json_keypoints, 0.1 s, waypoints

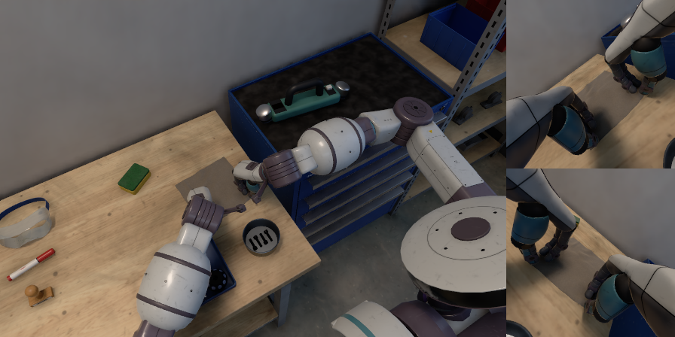R 685 174 20, 0 0 -100, 96 27 0, 3, tips 22 47 152, 29 70 154, 6 71 154. L 670 326 21, 0 -1 -100, -99 10 0, 10, tips 21 -43 153, 30 -73 154, 6 -73 155. Camera 121 438 1032, 51 -26 -82, -49 -87 -3
{"right": {"points": [684.7, 174.0, 139.7, 673.7, 170.5, 19.7, 695.9, 176.7, 19.7], "thumb": [21.7, 47.3, 152.1], "index": [29.3, 70.1, 153.7], "middle": [6.0, 71.3, 153.9]}, "left": {"points": [670.1, 327.1, 140.9, 655.1, 327.9, 20.9, 684.5, 324.9, 20.9], "thumb": [21.4, -43.1, 153.4], "index": [30.4, -72.9, 154.5], "middle": [5.8, -73.2, 154.5]}}

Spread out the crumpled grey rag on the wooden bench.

{"right": {"points": [686.1, 174.4, 154.4, 659.4, 166.4, 34.4, 712.3, 181.6, 34.3], "thumb": [21.5, 26.1, 153.4], "index": [29.5, 90.2, 155.1], "middle": [6.0, 87.8, 154.1]}, "left": {"points": [671.6, 327.5, 155.7, 645.6, 329.4, 35.8, 696.6, 324.2, 35.6], "thumb": [21.4, -28.7, 153.7], "index": [30.2, -83.5, 154.4], "middle": [5.8, -83.7, 154.6]}}
